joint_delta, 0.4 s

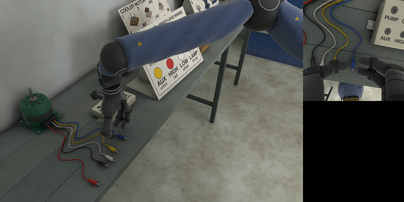R joints 120 10 -133 64 -69 42 -122, 976 -132 35, 0 0 -100, -14 -99 0, 21, tips 0 -22 158, 15 21 160, -15 21 160. Torso joints 455. Base. Camera 654 476 725, 23 -74 -63, -96 -29 -1

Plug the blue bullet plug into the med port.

R492501502502506492505501t500500500i500501500m500501500
